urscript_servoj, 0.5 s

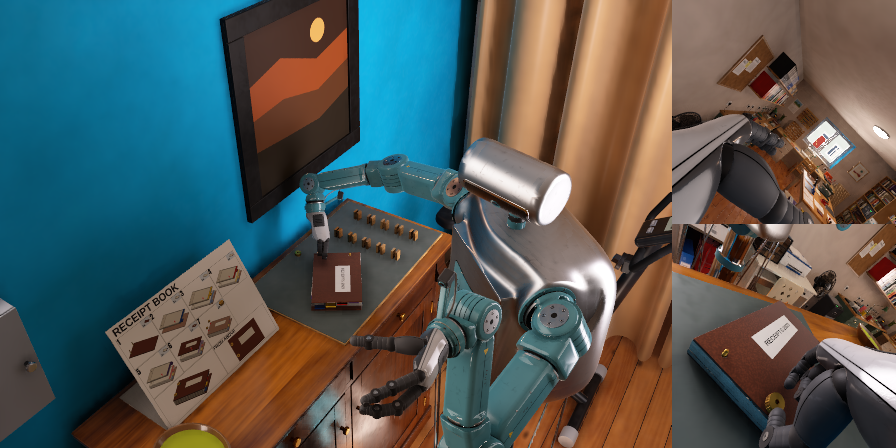R joints 46 70 -58 47 122 -87 -116, 347 -555 55, 0 0 -100, 13 99 0, 16, tips 17 25 107, 17 69 108, 6 44 75. L joints 64 32 2 128 -1 -105 102, 465 408 611, 99 -11 0, -11 -99 0, 96, tips 15 12 123, 21 -106 124, 4 -106 125. Torso joints 517. Base. Camera 621 1024 1339, -16 -79 -59, -97 22 -3
servoj([0.7946, 1.2230, -1.0146, 0.8205, 2.1304, -1.5142, -2.0306]) # right
rq_move(212) # right
set_thumb([0.017, 0.025, 0.107]) # right
set_index([0.017, 0.069, 0.108]) # right
set_middle([0.006, 0.044, 0.075]) # right
servoj([1.1161, 0.5519, 0.0270, 2.2396, -0.0191, -1.8345, 1.7848]) # left
rq_move(0) # left
set_thumb([0.015, 0.012, 0.123]) # left
set_index([0.021, -0.106, 0.124]) # left
set_middle([0.004, -0.106, 0.125]) # left
set_torso([0.517])
set_base([0.000, 0.000, 0.0000])

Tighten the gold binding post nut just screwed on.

servoj([0.7716, 1.2055, -1.0128, 0.7997, 2.1335, -1.4970, -2.0520]) # right
set_base([0.000, 0.000, 0.0003])
